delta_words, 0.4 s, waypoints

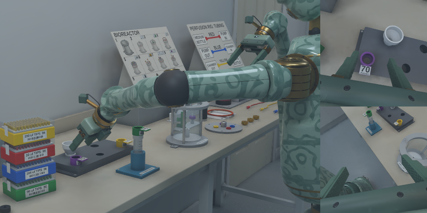R 289 251 1765, -61 66 -45, -56 5 83, 110. L -237 476 1514, -56 73 38, 55 0 83, 60. Base. Camera 566, 0 23 97, 100 -2 0

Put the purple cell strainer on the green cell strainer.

R right 0 tipaway 0 L left 13 down 8 near 2 tipaway 0 B500500500
